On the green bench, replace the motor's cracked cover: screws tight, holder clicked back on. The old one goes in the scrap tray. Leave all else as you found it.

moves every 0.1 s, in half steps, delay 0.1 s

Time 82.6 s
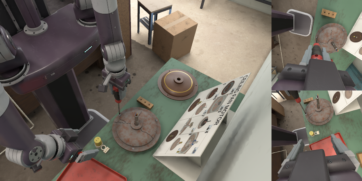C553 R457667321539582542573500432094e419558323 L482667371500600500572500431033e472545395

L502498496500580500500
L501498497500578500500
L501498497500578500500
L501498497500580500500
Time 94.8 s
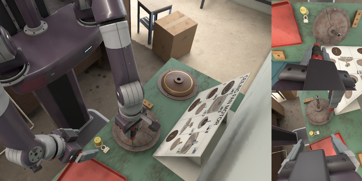C553 R457667321539582542573500432094e419558323 L495669332500600499569500572033e478562378

L496502501500432500500
L499502498501424502500
L499502498501422502500
L497502499500422500500
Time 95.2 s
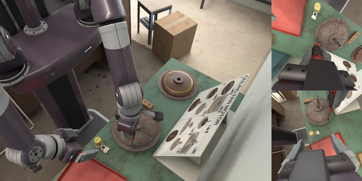C553 R457667321539582542573500432094e419558323 L495669331500600500523500597033e477563377

L500502500500422500500
L499502498500422500500
L499502498500422500500
L502502499500422500500
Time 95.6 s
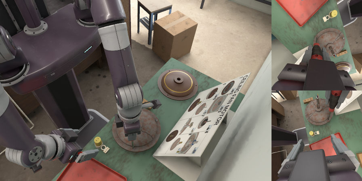C553 R457667321539582542573500432094e419558323 L494669330500600500467500594033e477563377

L503502501498422501500
L503502501498422501500
L502502499500422500500
L502500499500422500500
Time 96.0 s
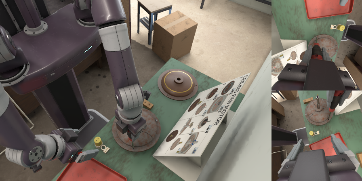C553 R457667321539582542573500432094e419558323 L495669329500600500421500562033e477564376

L503500501500422500500
L504500502498422501500
L505500504498422501500
L505500504498422501500
